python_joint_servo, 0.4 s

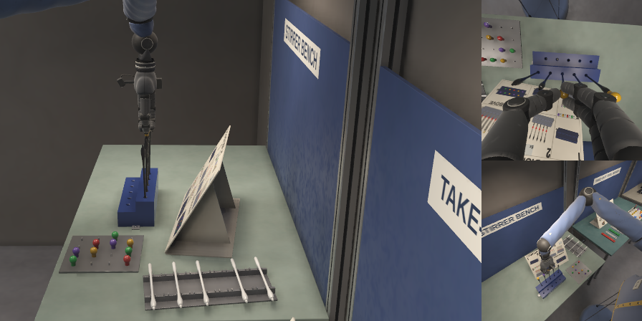R joints 105 16 -113 105 -68 9 104, 707 29 287, 0 0 -100, 29 96 0, 1, tips 0 -13 176, 15 7 176, -15 12 178. Torso joints 912. Base. Camera 268 -1819 866, 36 87 -34, 93 -37 3
arm.servo_j([1.836, 0.283, -1.977, 1.826, -1.191, 0.160, 1.819])
arm.gripper.move(0.001)
arm.move_thumb(0.000, -0.013, 0.176)
arm.move_index(0.015, 0.007, 0.176)
arm.move_middle(-0.015, 0.012, 0.178)
torso.move(0.912)
base.move(0.000, 0.000, 0.000)

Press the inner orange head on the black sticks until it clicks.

arm.servo_j([1.824, 0.281, -1.983, 1.821, -1.186, 0.150, 1.816])
arm.gripper.move(0.000)
arm.move_thumb(0.000, -0.006, 0.173)
arm.move_index(0.015, 0.005, 0.176)
arm.move_middle(-0.015, 0.004, 0.175)
